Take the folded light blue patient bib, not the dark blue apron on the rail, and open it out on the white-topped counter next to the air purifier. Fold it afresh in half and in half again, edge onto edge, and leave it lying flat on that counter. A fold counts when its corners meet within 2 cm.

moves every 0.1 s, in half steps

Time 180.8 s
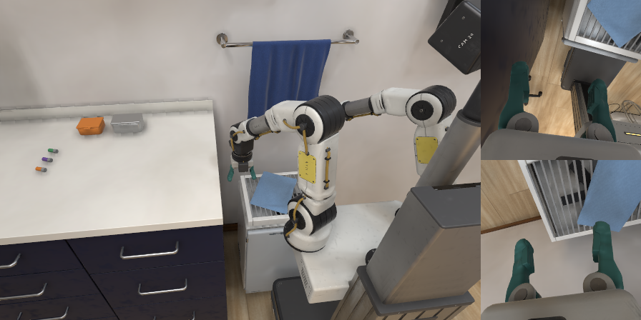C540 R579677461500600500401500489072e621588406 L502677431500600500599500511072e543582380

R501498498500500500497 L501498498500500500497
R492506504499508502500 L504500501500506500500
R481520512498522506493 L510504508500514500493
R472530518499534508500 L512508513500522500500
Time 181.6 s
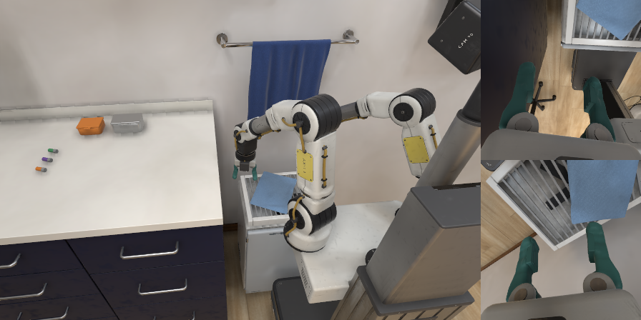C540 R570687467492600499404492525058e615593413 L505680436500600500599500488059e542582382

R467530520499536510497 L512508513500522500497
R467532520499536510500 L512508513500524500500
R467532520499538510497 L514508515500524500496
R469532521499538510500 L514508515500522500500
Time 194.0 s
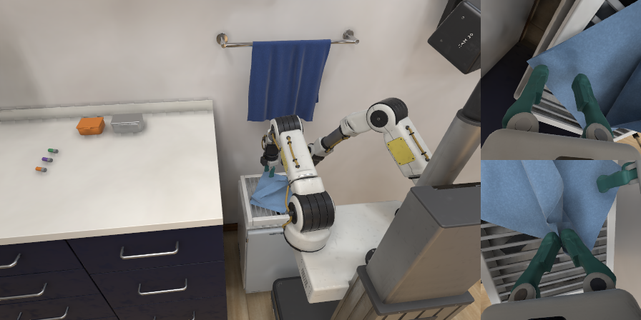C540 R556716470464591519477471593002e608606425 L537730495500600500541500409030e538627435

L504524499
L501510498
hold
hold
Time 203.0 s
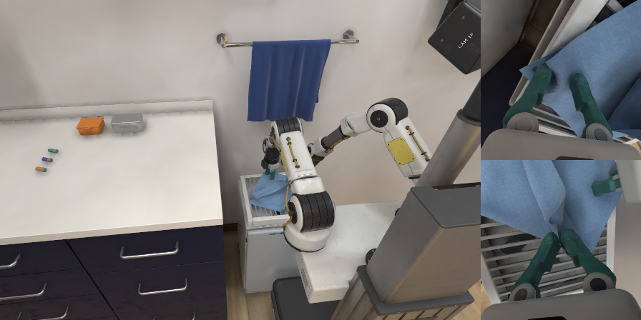C540 R556716470464591519477471593002e608606425 L538733494500600500541500409024e538628435

L501502498500500500497
hold
hold
hold
L501502498498500499490
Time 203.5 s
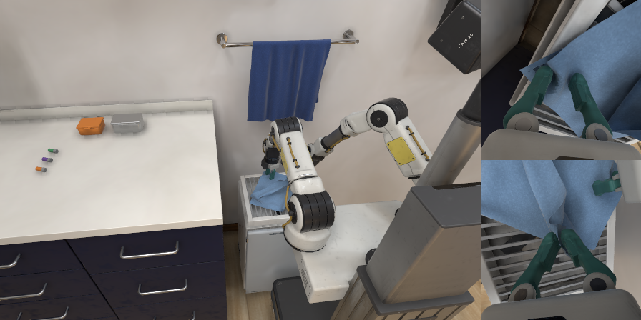C540 R556716470464591519477471593002e608606425 L538733494500600501541501409021e538628435

hold
hold
hold
L501502498
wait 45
L501502498500500500495
L501502498500500500495
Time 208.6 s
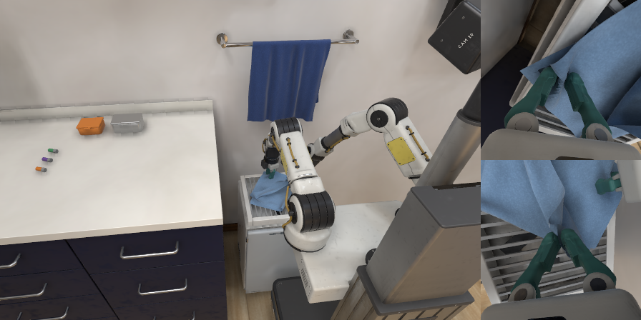C540 R556716470464591519477471593002e608606425 L538733494500600500541500409011e538629435

L500502500500500500495
hold
hold
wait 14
L501500496500500500507
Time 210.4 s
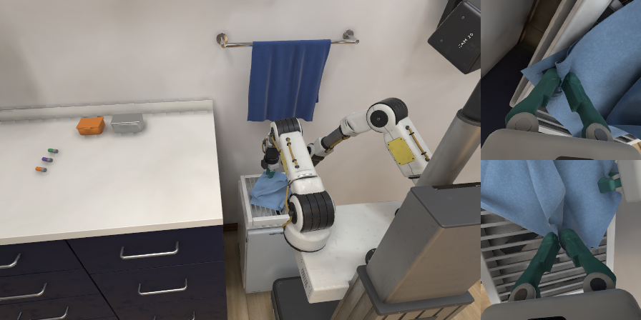C540 R556716470464591519477471593002e608606425 L537733495500600500541500409003e538629436

L501500496500500500517
L502500494
L502500494500500500521
hold
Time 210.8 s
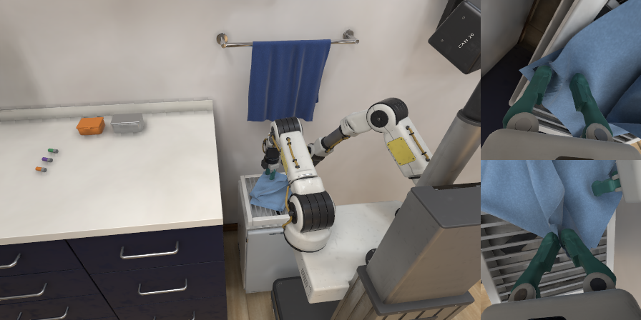C540 R556716470464591519477471593002e608606425 L538733494500600501541500409030e538628435

L501502496500500500509
hold
L501502496
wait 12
L501500496498500499491
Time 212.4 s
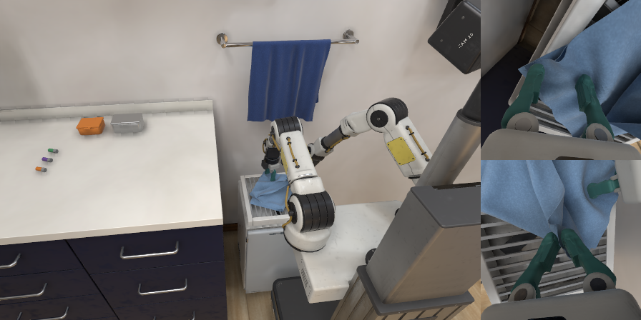C540 R556716470464591519477471593002e608606425 L538733494500600501541501409038e538628435

L502500494
L503500492500500500490
L503500491
L503502491
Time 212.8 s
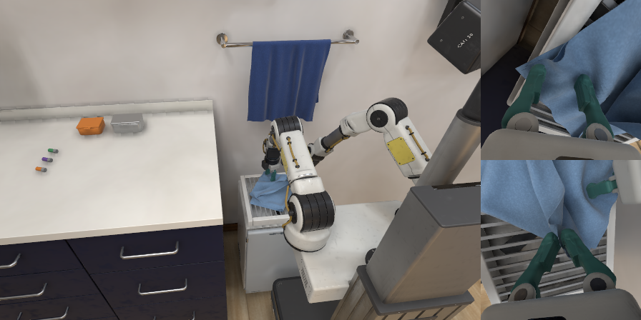C540 R556716470464591519477471593002e608606425 L538733493500600501541501409029e538627435

L505500493497500501490
L505500491497500501490
L503500492500500500496
L503500492
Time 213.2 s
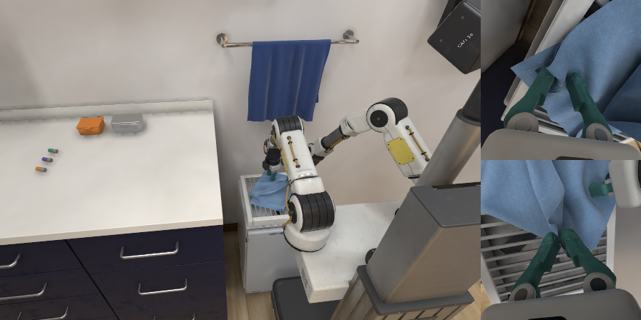C540 R556716470464591519477471593002e608606425 L539733492500600500541500409015e539626435

hold
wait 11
L501500498500500500493
L501500498500500500493
L501500498500500500493
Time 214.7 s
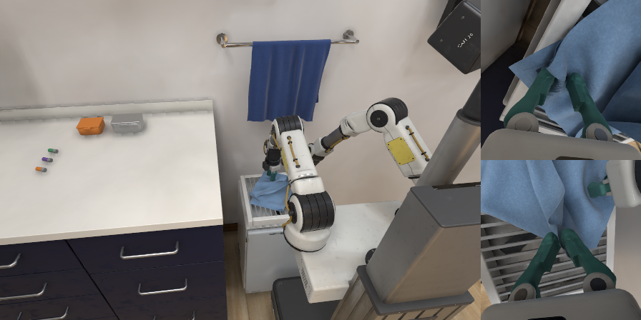C540 R556716470464591519477471593002e608606425 L539733491500600500542500409015e539626435

hold
L500498500500500500495
hold
hold
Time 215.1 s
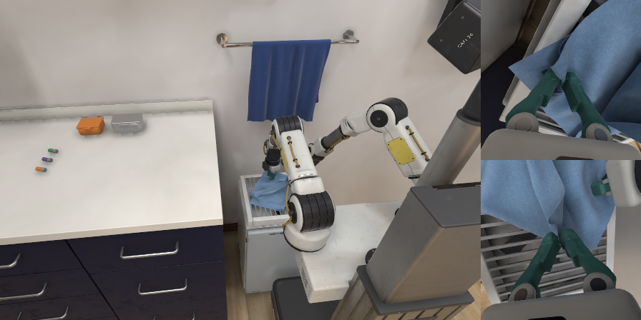C540 R556716470464591519477471593002e608606425 L539733491500600500542500409002e539626435

hold
hold
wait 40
R522488491501498496500 L505472487500498500500
R542476483502496494500 L507448475500494500500
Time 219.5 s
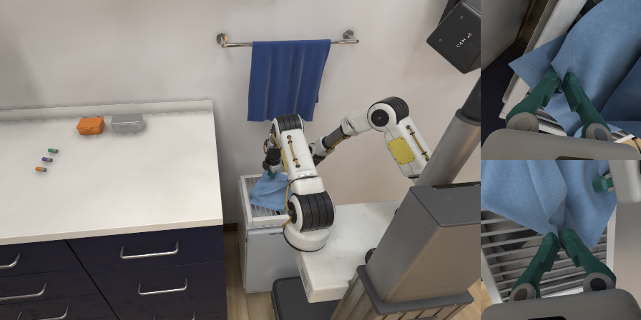C540 R558714469466592519476471593002e608605424 L539730490500600500542500409002e539624434

R554466481501494492500 L503434469500490500500
R554468485500494489500 L496438471500484500500
R552470491497492486500 L486444474500474500500
R550470492495490485500 L480450474500466500500
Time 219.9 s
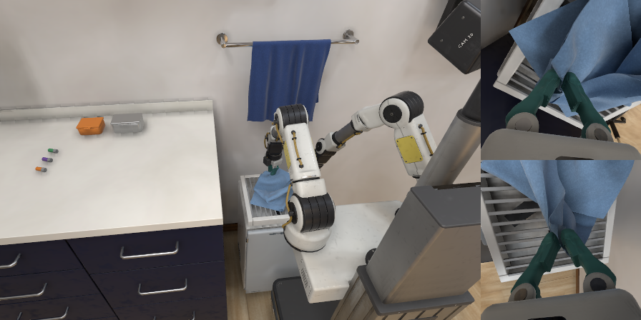C540 R569708467472594517469474592002e613598419 L538718484500600501555501416002e539613428

R549470494493488485500 L475452474500462500500
R548468496493488485500 L475454476500460500500
R548468496493488485500 L475454476500460500500
R548468496493488485500 L473454475500460500500
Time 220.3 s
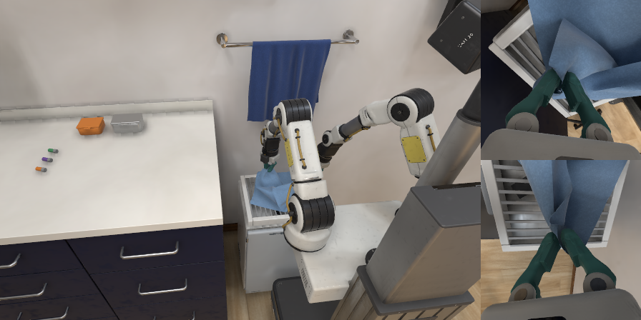C540 R578702466480597511460482590002e615594414 L532709480500600502575501434002e539605422

R548468496493488485500 L473454473500460500500
R550468497493488485500 L473454473500460500500
R548468496493488483500 L475452476502460501500
R548468496493488483500 L475452476502460501500
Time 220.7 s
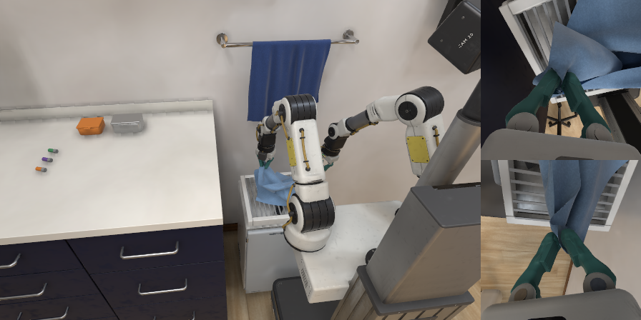C540 R587696466489599505451490586002e618591411 L527700475499600503591502458002e540598415

R544466497493488485500 L475454476500460500500
R543464498495490485500 L476454477501462498500
R537464498497490486500 L478454477503462499500
R532462501501488490500 L480452478504462499500
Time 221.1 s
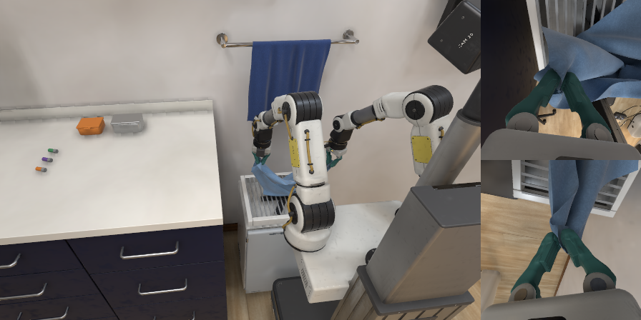C540 R595689465498600502444498583002e621589408 L522691470499600504599501484002e540593408

R527460501506486496500 L482454479507462498500
R525460502509486499500 L484454479509462499500
R520460503510488501500 L484456479511462500500
R516458504512488502500 L486456480511462500500
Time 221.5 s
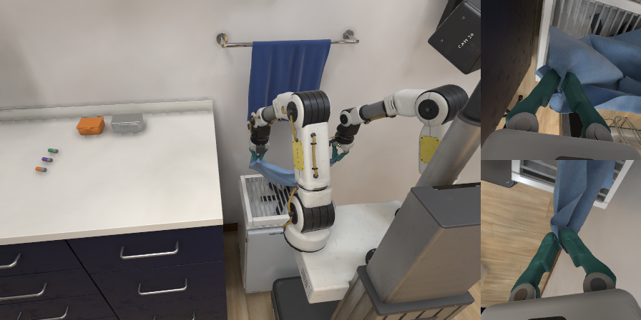C540 R599681466498600508436492577002e625586402 L518682466498599511599501511002e542588400

R514456503512488502500 L486454480511462498500
R512456502512488502500 L486452480511462498500
R512456502512488502500 L486454480511462500500
R513456505512486502500 L486456480511462500500
